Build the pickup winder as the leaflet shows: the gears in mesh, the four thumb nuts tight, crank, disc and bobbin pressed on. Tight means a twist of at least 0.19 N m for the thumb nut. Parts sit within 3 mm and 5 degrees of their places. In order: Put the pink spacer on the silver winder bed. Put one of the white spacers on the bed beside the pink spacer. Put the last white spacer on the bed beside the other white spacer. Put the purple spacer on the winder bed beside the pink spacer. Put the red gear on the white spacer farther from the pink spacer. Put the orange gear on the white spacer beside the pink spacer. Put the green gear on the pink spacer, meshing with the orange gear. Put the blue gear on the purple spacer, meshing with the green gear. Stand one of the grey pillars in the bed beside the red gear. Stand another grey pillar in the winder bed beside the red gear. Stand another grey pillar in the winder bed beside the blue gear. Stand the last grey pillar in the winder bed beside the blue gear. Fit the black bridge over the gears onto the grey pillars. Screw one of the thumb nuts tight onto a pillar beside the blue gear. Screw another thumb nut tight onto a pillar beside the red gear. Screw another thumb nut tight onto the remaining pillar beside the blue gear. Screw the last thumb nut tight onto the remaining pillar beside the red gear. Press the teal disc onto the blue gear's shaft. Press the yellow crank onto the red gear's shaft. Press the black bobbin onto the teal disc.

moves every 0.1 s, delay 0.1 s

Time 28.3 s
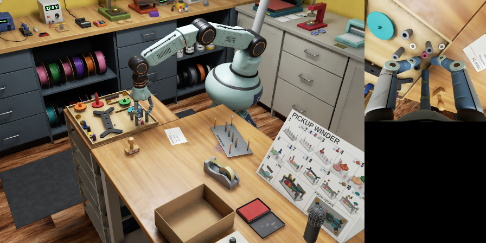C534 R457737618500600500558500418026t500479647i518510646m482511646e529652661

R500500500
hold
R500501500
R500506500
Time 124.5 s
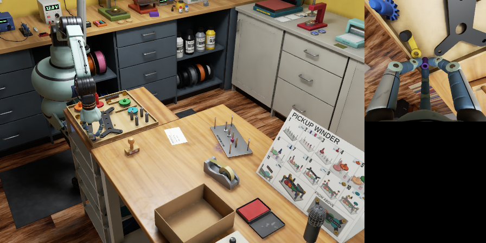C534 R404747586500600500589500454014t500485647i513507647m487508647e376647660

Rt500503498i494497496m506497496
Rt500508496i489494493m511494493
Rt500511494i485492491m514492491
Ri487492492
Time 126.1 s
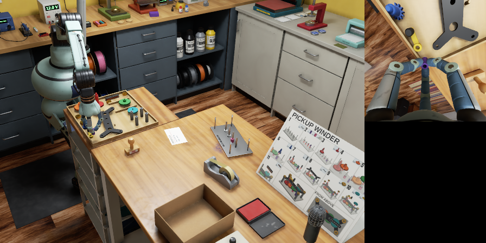C534 R405735586500600500589500454010t500486646i511506647m489507646e375641662

R480484497501496500500
R463493495501492500500
R455497493500490500500
R454497492500489500500
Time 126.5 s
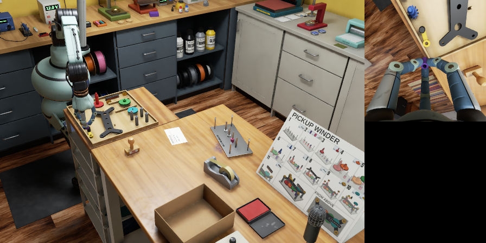C534 R396730584500600500592500460010t500486646i511506646m489506646e371638662

R455497492500489500500
R454497493500490501500
R454496493500490501500
R455496493500490500500
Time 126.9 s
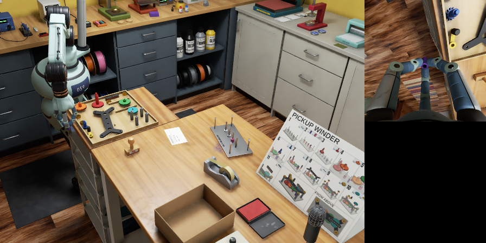C534 R376729581500600500597500475010t500486646i511506646m489506646e362635661

R455496493500490500500
R454496493500490501500
R455496493500490501500
R454496493500489500500
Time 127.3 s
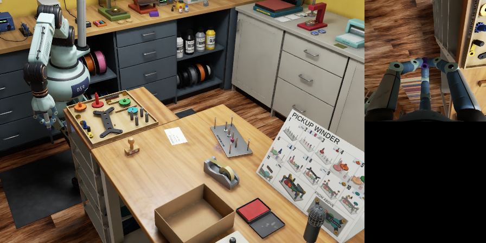C534 R356727578500600500600500490010t500486646i511506646m489506646e353634659

R454496493500489500500
R455495493500490501500
R455495493500490501500
R455496493500490500500
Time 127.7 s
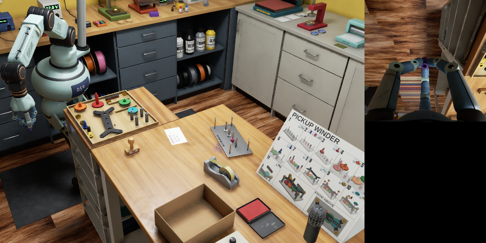C534 R334724574500600500600500508010t500486646i511506646m489506646e341637656

R453498494500490500500
R456498495500490500500
R465497496500492501500
R475498496499494501500
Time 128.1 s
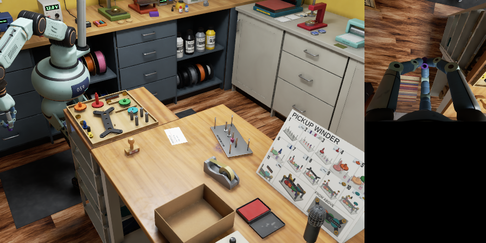C534 R315723571501600501597499523010t500486646i511506646m489506646e331642654

R487499498t500511495i488492493m511491493
hold
hold
hold
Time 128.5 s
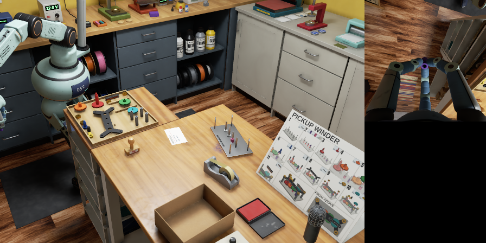C534 R310723571500600500596500527010t500486646i511505646m489506646e329643653

hold
hold
B501501500
B502504500
B503507500
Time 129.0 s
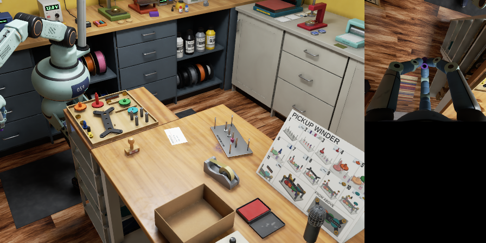C534 R310723571500600500596500527010t500486646i511505646m489506646e330643654

B504510500
B506512500
B507514500
B508517500
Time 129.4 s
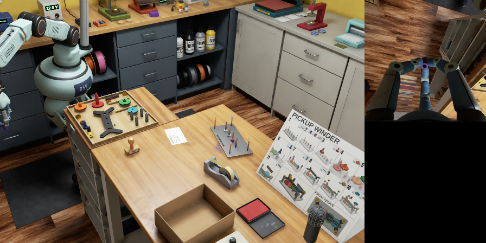C534 R315723574500600500596500527010t500486646i511505646m489506646e335643657

B509519500
B511522500
B512524500
B513526500
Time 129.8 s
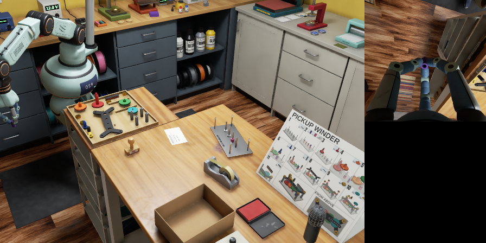C534 R323723580500600500596500527010t500486646i511505646m489506646e343643663

B513528500
B514530500
B515532500
B516533500
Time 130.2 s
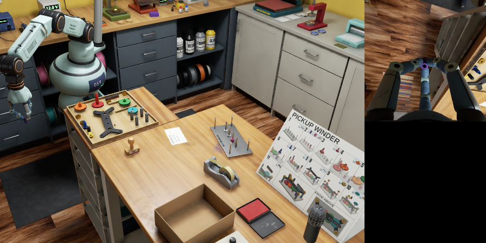C534 R335723588500600500596500527010t500486646i511505646m489506646e355643671

B517534500
Rt500512494i489492493 B518536500
B518538500
B518538500
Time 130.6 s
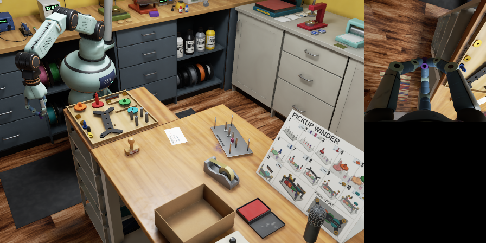C534 R349723598500600500596500527010t500486646i511505646m489506646e369643681

B519539500
B519540500
B519540501
B519541501
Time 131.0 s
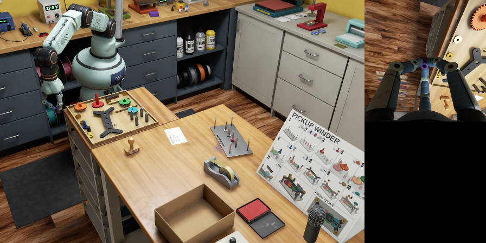C534 R363723608500600500596500527010t500486646i511505646m489506646e380643689

B520540500
B520540500
B519539500
B518539500
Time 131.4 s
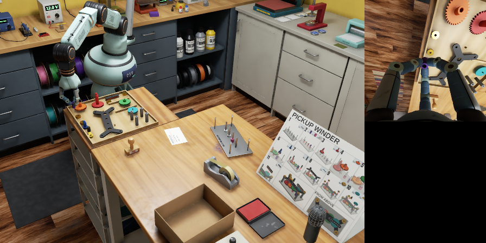C534 R379723619500600500596500527010t500486646i511505646m489506646e396643701

B518538500
B518538500
B518537500
B517535500
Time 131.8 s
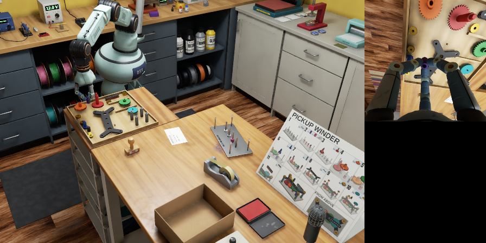C534 R396723631500600500596500527010t500486646i511505646m489506646e415643714

B517534500
B516533500
B515530500
B514529500
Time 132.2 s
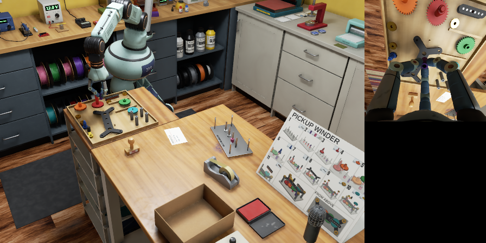C534 R407723639500600500596500527010t500486646i511505646m489506646e425643721

B513527500
B512525500
Rm510492494 B511523500
B510520500
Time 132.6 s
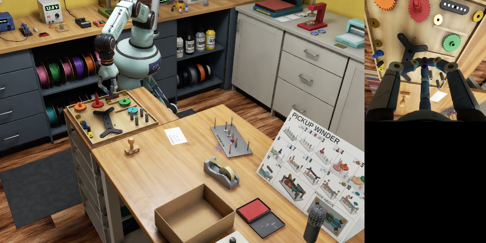C534 R418723646500600500596500527010t500486646i511505646m489506646e436643729

B508518500
B507515500
B506513500
B505510500
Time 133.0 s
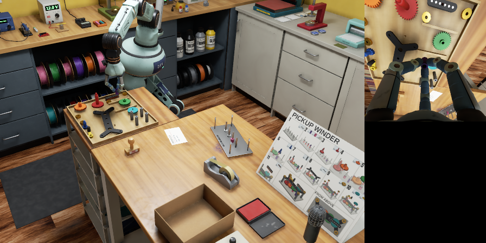C534 R425723652500600500596500527010t500486646i511505646m488506646e444643735

B504508500
B503505500
hold
B503501500
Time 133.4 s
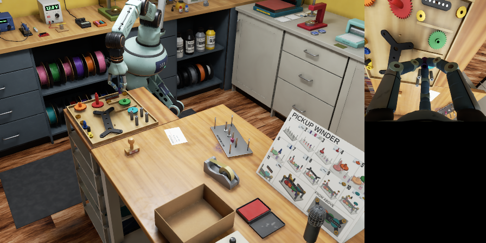C534 R427723653500600500596500527010t500486646i511505646m488506646e446643736

B509502500
B518504501
B526506501
B534508501
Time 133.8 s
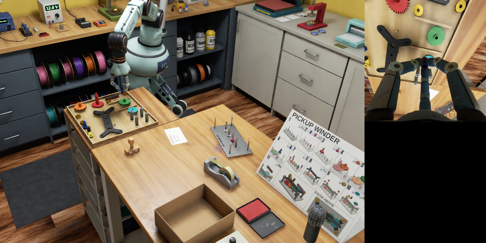C534 R432723652500600500596500527010t500486646i511505646m488506646e450643735

Rt500513493i490493494 B541509500
B547510501
B552511501
B557512501
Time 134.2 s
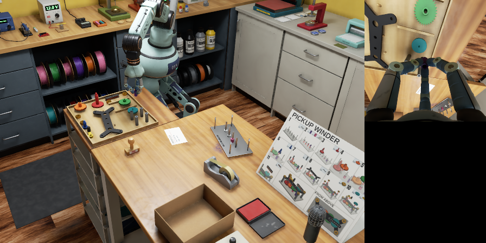C534 R454723645500600500596500527010t500486646i511505646m488506646e473643728

B561513501
B565514501
B567515501
B570515502
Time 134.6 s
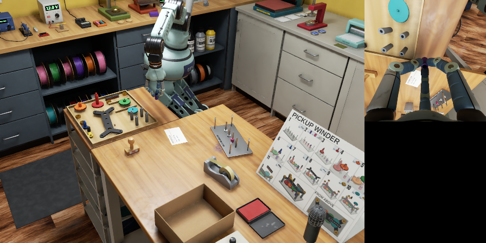C534 R478723638500600500596500528010t500486646i511505646m488506646e493643722

B569515502
B569515501
B567514501
B565514501
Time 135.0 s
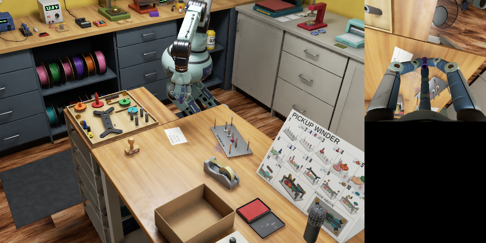C534 R508723629500600500596500528010t500486646i511505646m488506646e523643714

B562513501
B557512501
B552511501
R498500500500500499500 B547511501
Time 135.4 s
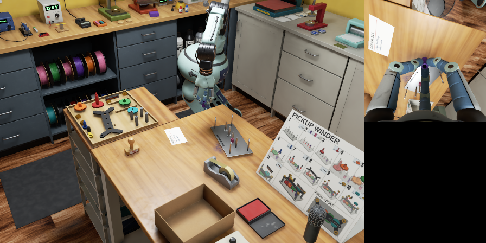C534 R537723621500600500596500528010t500486646i511505646m488506646e555643704

B540509501
B533507501
B526505501
B518504500
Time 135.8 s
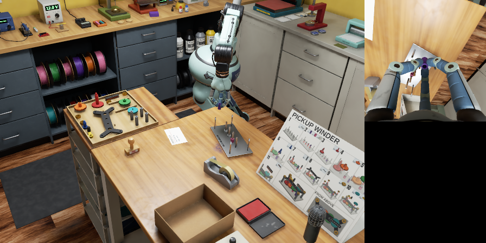C534 R553723616500600500596500529010t500486646i511505646m488506646e570643700

B510502500
B505499500
B507494500
B514487500
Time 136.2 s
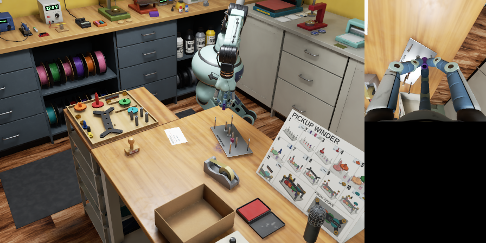C534 R555722615500600500596500529010t500486646i511505646m488506646e573643698

B523479501
Rm511491493 B530473501
B535469501
B536468500
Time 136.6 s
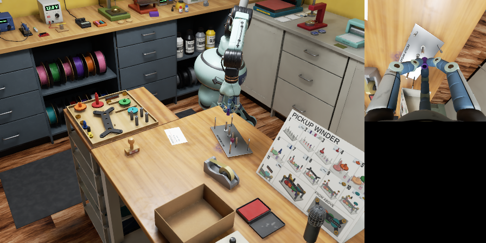C534 R560723602500600500596500529010t500486646i511505646m488506646e577643687

B536468500
B534469500
B529474501
B523480501
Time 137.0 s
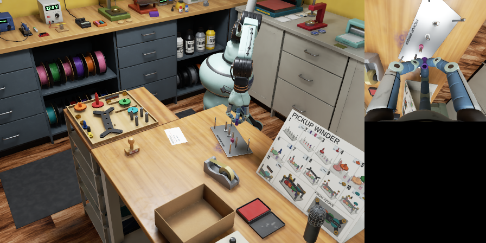C534 R568723580500600500596500529010t500486646i511505646m488506646e585643664

B515487500
B506494500
hold
hold
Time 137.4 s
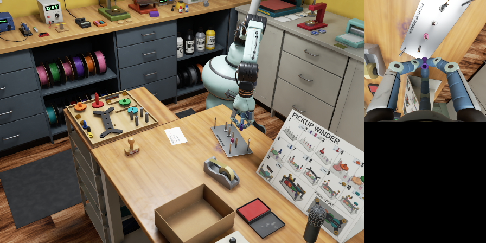C534 R570723575500600500596500529010t500486646i511505646m488506646e587643659

hold
hold
hold
hold
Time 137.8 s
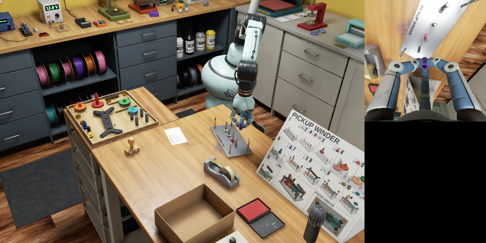C534 R570723576500600500596500529010t500486646i511505646m488506646e587643659

R499502499
R497505497500501500500
R495508494
R493511493500502500500
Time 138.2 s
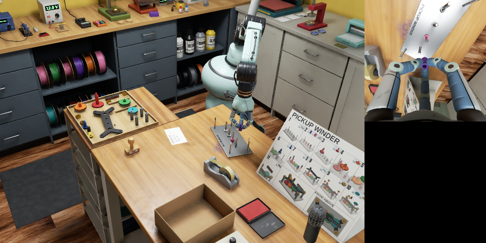C534 R569725574500600500596500528010t500486646i511505646m488506646e586646658

R493513493500502500500
R494512493500502500500
R496508496
R498505499
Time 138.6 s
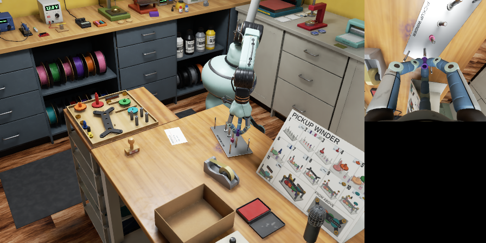C534 R567729572500600500597499526010t500486646i511505646m488506646e585651655

R500502500
R500502500
hold
hold
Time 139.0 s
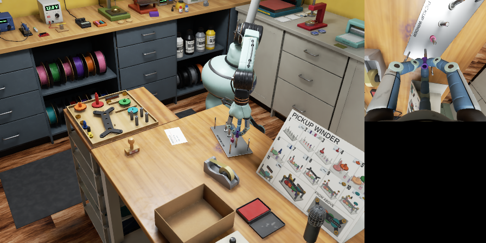C534 R566730572500600500597500526010t500486646i511505646m488506646e584652655

hold
R500500500t499512494i490494495m512492493
hold
hold
hold
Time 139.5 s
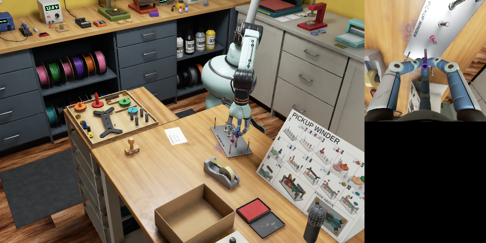C534 R566730572500600500597500526010t500487646i511506647m489506646e584652655

R500500501
R500500502
R500500502
hold
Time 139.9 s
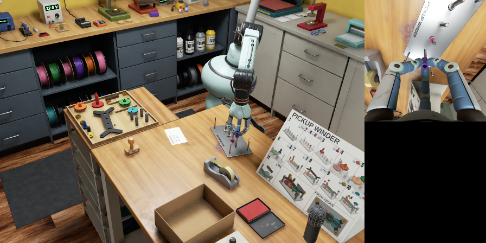C534 R566730572500600500597500526010t500487646i511506647m489506646e584652655

R500502500
R500503500
R500503500
R501503500
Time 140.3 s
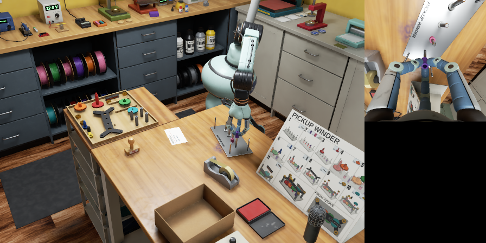C534 R566731572500600500597500526010t500487646i511506647m489506646e584651655

R501503500
R500503500
R500504500
R500504500
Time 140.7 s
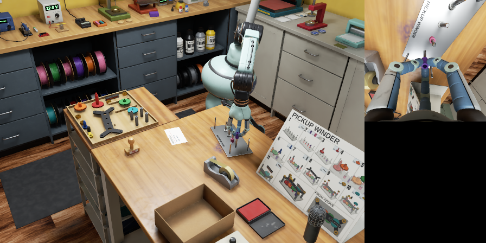C534 R566733572500600500597500526010t500487646i511506647m489506646e585652655

R500503500
R500503501
hold
hold
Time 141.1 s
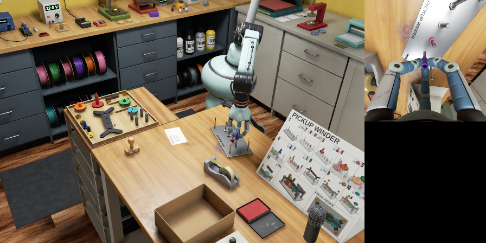C534 R566734573500600500597500526010t500487646i511506647m489506646e585652655

hold
R499502500
R499505500
R500508499t499512494i489493494m512491493
R500510499
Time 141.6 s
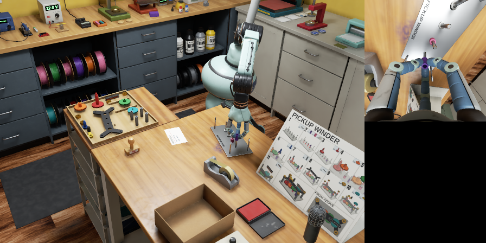C534 R566736572500600500597500526010t500487646i511506647m489506646e584653655

R500511499
R500511499
R500511500
R500511500
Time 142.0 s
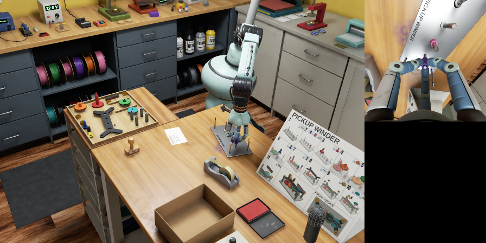C534 R566741572500600500597500526010t500487646i511506647m489507647e584655654

R500511500
R500511500
R500508500
hold
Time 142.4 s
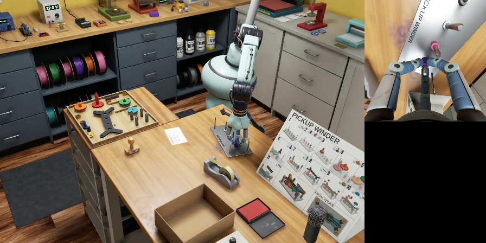C534 R566745572500600500597499526010t500487646i511506647m489507647e584657653

R500501500
R500502500
hold
hold
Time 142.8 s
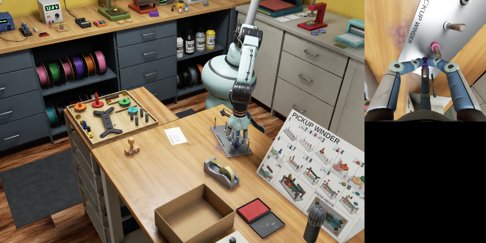C534 R566746572500600500597500526010t500487646i511506647m489507647e584657653

hold
Rt500506497i494496497m506495496
Rt500500501i499500500m501500500
Rt500498500i502501500m498501500
Rt500496500i504502500m497502500
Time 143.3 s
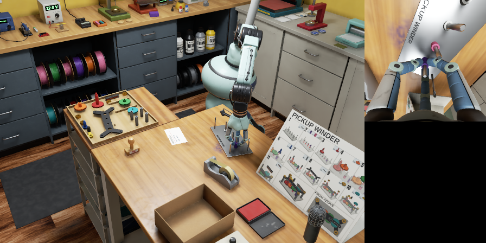C534 R566745572500600500597500526011t500486646i511506647m488507647e584657653

Rt500493499i508504499m493504499
Rt500493500
Rt500497500i504503500m496502500
hold
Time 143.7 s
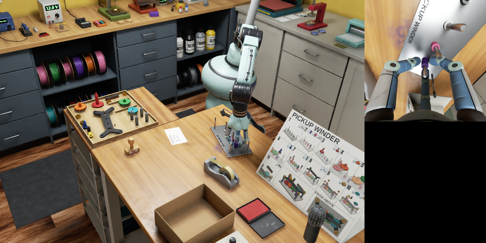C534 R566746572500600500597500526026t500478646i518510646m482511646e584657653

hold
hold
R501495500
R501490500
R500488500
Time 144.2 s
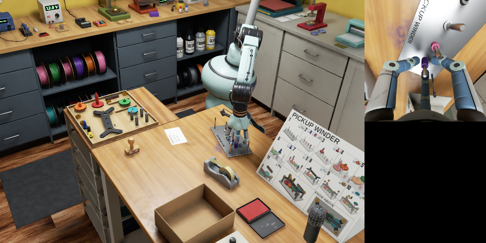C534 R567744572500600500597500526027t500479646i519511647m481511646e584656654

R499486500
R500478500
R500470501
R500465501
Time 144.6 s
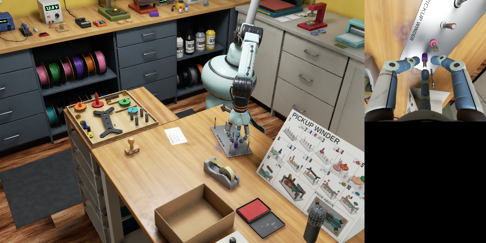C534 R567736572500600500597500526027t500479646i519511647m481511646e585652655

R499466501
R499473500
R500482500
R501490500
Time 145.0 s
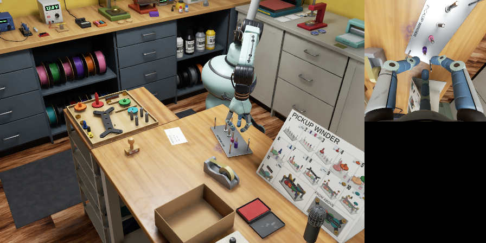C534 R566724573500600500597500526027t500479646i519511647m481511646e584649657

R500497500
hold
hold
B499501500
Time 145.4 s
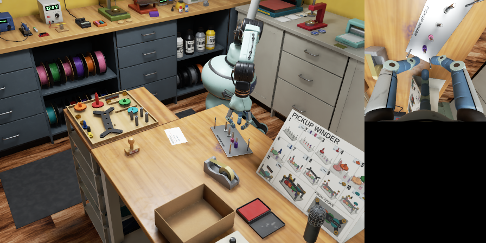C534 R566722573500600500597500526027t500479646i519511647m481511646e584648657

B493504500
B483509500
B471515500
B460521500
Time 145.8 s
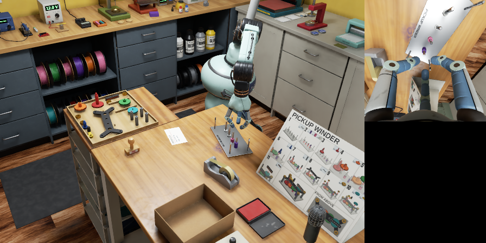C534 R565722575500600500597500526027t500479646i519511647m481511646e582648660

B452526500
B448528500
B446529500
B447529501
